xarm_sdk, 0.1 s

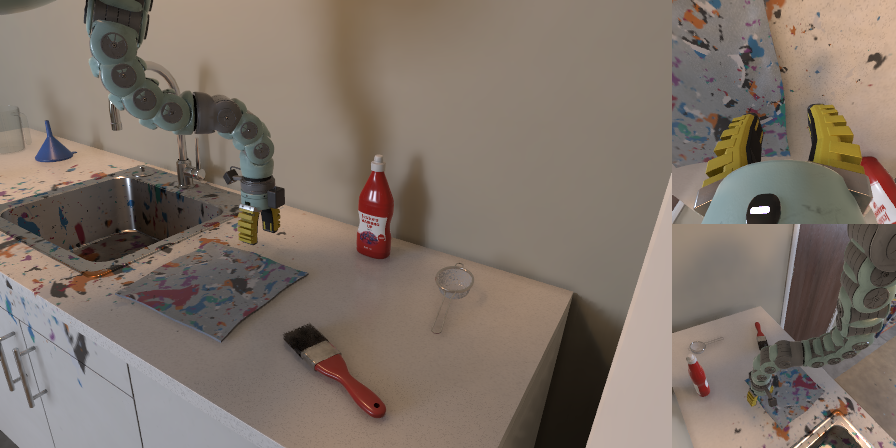R 384 -118 63, 0 0 -100, 100 7 0, 50. Camera -323 -785 520, 76 51 -41, 57 -82 2
arm.set_servo_cartesian([383.5, -118.5, 62.9, 180.0, 0.1, 94.3])
arm.set_gripper_position(483)

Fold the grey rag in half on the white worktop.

arm.set_servo_cartesian([383.3, -118.2, 59.5, 180.0, 0.1, 94.2])
arm.set_gripper_position(470)
